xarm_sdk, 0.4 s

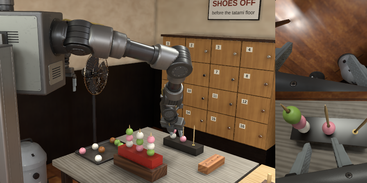R 531 -594 96, 57 -19 -80, -31 -95 0, 40. L 649 44 277, 0 0 -100, 0 100 0, 110. Camera -961 -617 658, 96 14 -23, 15 -99 1
right.set_servo_cartesian([531.4, -593.7, 96.0, 179.9, -37.1, -18.1])
right.set_gripper_position(312)
left.set_servo_cartesian([649.2, 44.1, 277.3, -180.0, 0.0, 180.0])
left.set_gripper_position(850)

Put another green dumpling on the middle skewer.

right.set_servo_cartesian([531.0, -523.1, 95.0, 180.2, -36.8, -0.6])
left.set_servo_cartesian([650.3, 44.3, 276.6, -180.0, 0.0, 180.0])
